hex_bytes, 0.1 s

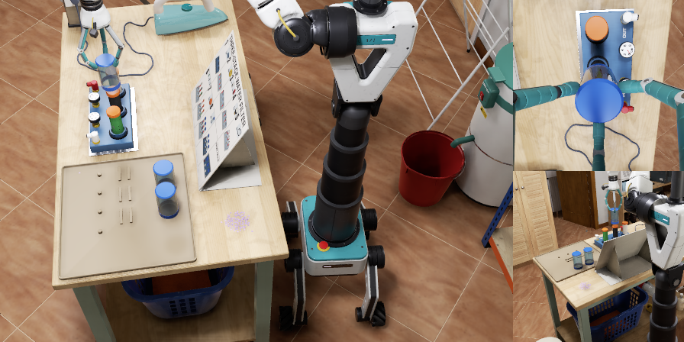R -441 1295 1447, 0 100 0, -92 0 38, 53, tips 0 -32 199, 29 17 199, -28 16 199. Base. Camera 2414, 1 78 62, 100 -1 0

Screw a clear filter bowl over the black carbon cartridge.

80180480C800800800C88800800800800800800800800800800800800
